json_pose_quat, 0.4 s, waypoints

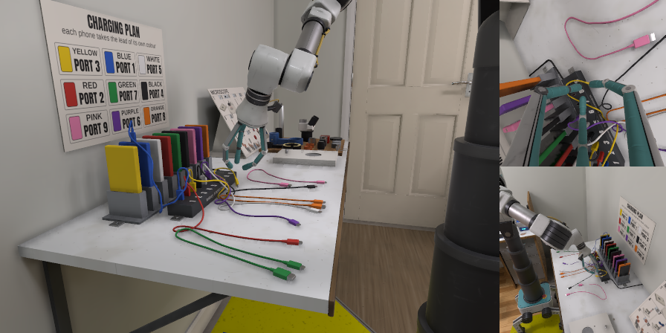R 519 -269 70, 38 -32 -87, -39 80 -46, 23, tips 0 -9 199, 19 11 200, -19 11 200. Base. Camera 214 562 286, 30 -92 -25, -95 -30 -2
{"arm": {"position": [0.519, -0.269, 0.070], "rotation": [0.151, -0.241, 0.936, -0.207], "gripper": 0.023, "thumb": [0.000, -0.009, 0.199], "index": [0.019, 0.011, 0.200], "middle": [-0.019, 0.011, 0.200]}, "base": [0.000, 0.000, 0.000]}

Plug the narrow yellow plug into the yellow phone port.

{"arm": {"position": [0.524, -0.269, 0.064], "rotation": [0.100, -0.348, 0.896, -0.258], "middle": [-0.020, 0.011, 0.200]}}
